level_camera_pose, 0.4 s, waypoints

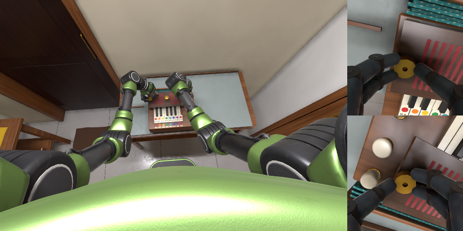R 62 883 477, 0 100 -2, -80 -2 -60, 17, tips 0 -19 145, 12 16 146, -12 15 145. L -151 883 460, -1 100 -2, 98 2 20, 17, tips 0 19 144, 12 -15 146, -12 -15 145. Base. Camera 1044, 0 93 36, 100 0 0
R515721369500600498420498440017t500500500i500500500m500500500 L462721365499600498598502520017t500500500i500500500m500500500 B500500500

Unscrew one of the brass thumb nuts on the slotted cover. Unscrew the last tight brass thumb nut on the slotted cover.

R516720369500600500498500400003t500512496i500493497m500495498 L463720365500600501544499590002t500489496i500507498m500505498
